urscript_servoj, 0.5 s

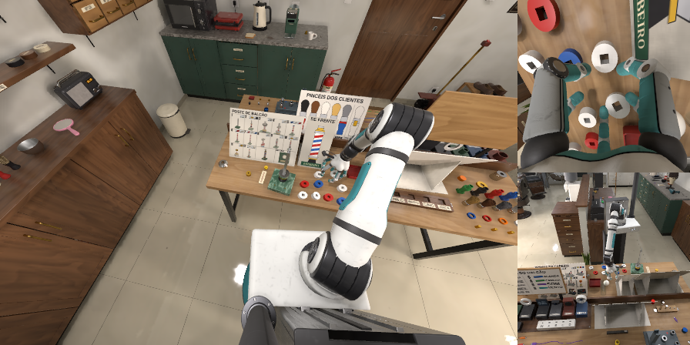R joints 26 54 90 14 45 37, 564 -201 45, -5 22 -97, 26 -94 -22, 77, tips 0 -44 146, 42 -14 147, 27 39 147, -28 39 147, -42 -14 147. Torso joints 755. Base. Camera 13 188 888, 54 2 -84, 3 -100 0
servoj([0.4597, 0.9440, 1.5780, 0.2466, 0.7814, 0.6520])
rq_move(131)
set_thumb([0.000, -0.044, 0.146])
set_index([0.042, -0.014, 0.147])
set_middle([0.027, 0.039, 0.147])
set_ring([-0.028, 0.039, 0.147])
set_little([-0.042, -0.014, 0.147])
set_torso([0.755])
set_base([0.000, 0.000, 0.0000])

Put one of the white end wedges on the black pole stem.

servoj([0.4600, 0.9402, 1.5781, 0.2451, 0.7870, 0.6535])
rq_move(160)
set_thumb([0.000, -0.044, 0.147])
set_index([0.043, -0.014, 0.147])
set_middle([0.020, 0.034, 0.145])
set_ring([-0.021, 0.033, 0.145])
set_base([0.000, 0.000, 0.0001])
